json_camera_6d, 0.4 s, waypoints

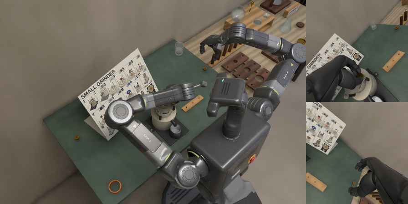R 285 -241 1368, 1 57 82, -71 -58 41, 60, tips 15 9 125, 24 84 126, 6 84 126, -10 41 66, -21 39 60. L 106 -12 1327, 1 58 82, 44 73 -52, 10, tips 17 -34 124, 23 -60 126, 6 -58 123, -10 -40 66, -22 -39 59. Base. Camera 2078, -1 -57 -82
{"right": {"position": [0.285, -0.241, 1.368], "rotation": [-0.704, 0.586, -0.400, -0.710, -0.575, 0.406], "gripper": 0.060, "thumb": [0.015, 0.009, 0.125], "index": [0.024, 0.084, 0.126], "middle": [0.006, 0.084, 0.126], "ring": [-0.010, 0.041, 0.066], "little": [-0.021, 0.039, 0.060]}, "left": {"position": [0.106, -0.012, 1.327], "rotation": [0.900, -0.362, 0.243, 0.436, 0.734, -0.522], "gripper": 0.010, "thumb": [0.017, -0.034, 0.124], "index": [0.023, -0.060, 0.126], "middle": [0.006, -0.058, 0.123], "ring": [-0.010, -0.040, 0.066], "little": [-0.022, -0.039, 0.059]}, "base": [0.000, 0.000, 0.000]}

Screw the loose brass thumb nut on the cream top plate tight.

{"right": {"position": [0.285, -0.242, 1.370], "rotation": [-0.705, 0.584, -0.402, -0.709, -0.575, 0.408], "gripper": 0.061, "thumb": [0.015, 0.009, 0.125], "index": [0.024, 0.084, 0.126], "middle": [0.006, 0.084, 0.126], "ring": [-0.010, 0.041, 0.066], "little": [-0.021, 0.039, 0.060]}, "left": {"position": [0.108, -0.009, 1.331], "rotation": [0.922, 0.310, -0.230, -0.386, 0.754, -0.531], "gripper": 0.013, "thumb": [0.014, -0.033, 0.124], "index": [0.024, -0.060, 0.125], "middle": [0.006, -0.062, 0.126], "ring": [-0.011, -0.040, 0.066], "little": [-0.021, -0.040, 0.060]}, "base": [0.000, 0.000, 0.000]}
